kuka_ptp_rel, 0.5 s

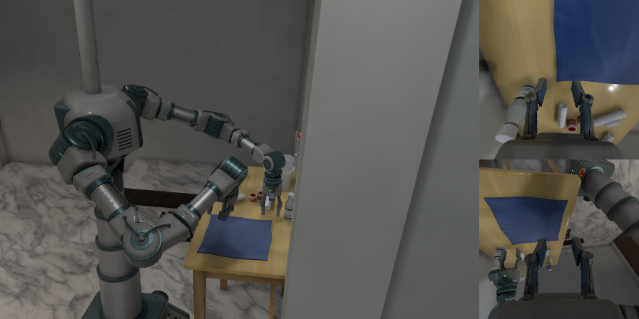R joints 54 34 -49 106 -91 100 -35, 415 -96 203, -25 39 -89, -97 -16 20, 46. L joints 68 24 -80 67 70 -82 -48, 583 152 62, 1 1 -100, -100 1 -1, 46. Torso joints 423. Base. Camera 583 -1177 909, -9 90 -43, 99 11 4

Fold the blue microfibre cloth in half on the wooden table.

R: PTP_REL {A1 3.10, A2 -12.10, A3 -11.14, A4 -21.81, A5 -14.78, A6 -4.01, A7 -5.73}
L: PTP_REL {A1 0.00, A2 0.05, A3 0.00, A4 0.11, A5 -0.01, A6 -0.01, A7 0.06}
